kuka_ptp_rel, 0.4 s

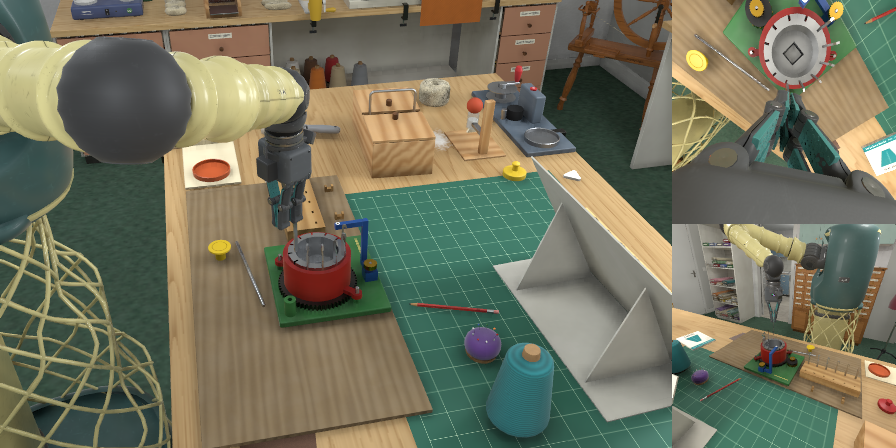R joints 135 65 31 133 -89 -66 -142, 517 -331 228, 0 0 -100, 35 -94 0, 2. Torso joints 844. Base. Camera 219 -1276 919, 31 75 -58, 92 -38 0

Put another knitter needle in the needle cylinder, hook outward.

PTP_REL {A1 -1.73, A2 -0.75, A3 -0.71, A4 -0.29, A5 -1.70, A6 1.84, A7 0.79}
GRIP(0.0)
